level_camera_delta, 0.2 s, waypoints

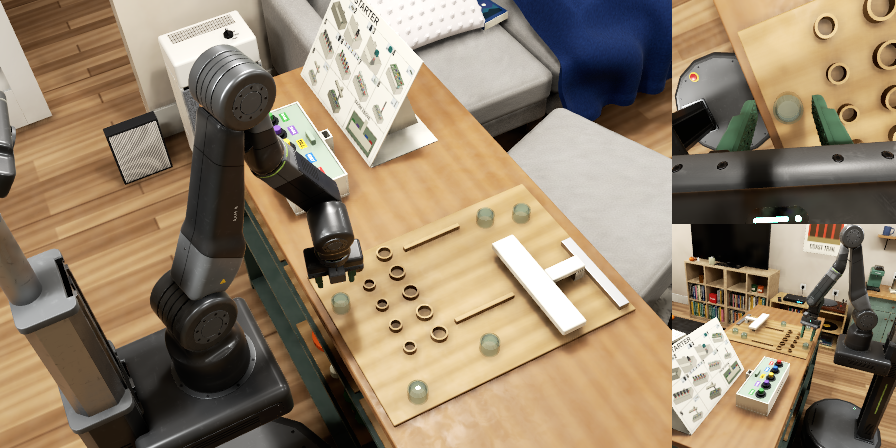R -113 1339 1028, -4 97 24, 98 0 18, 54. Base. Camera 1432, -6 75 66, 100 8 0

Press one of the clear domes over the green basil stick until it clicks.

R503512486500492501500 B500500500
